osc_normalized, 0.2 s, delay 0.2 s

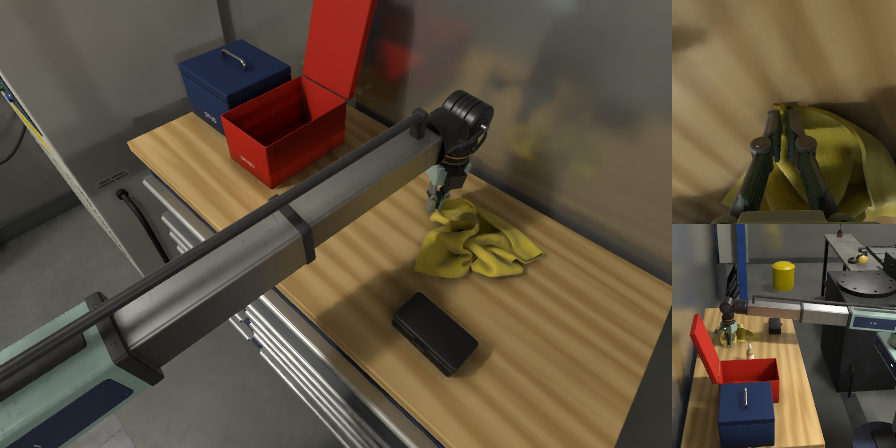R 963 -111 18, 0 0 -100, 84 -55 0, 5. Base. Camera 393 -322 624, 48 42 -77, 69 -73 3

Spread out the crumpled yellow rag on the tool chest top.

[0.059, 0.059, 0.119, -0.013, -0.003, -0.224, 0.91, 0.000, 0.000, 0.000]
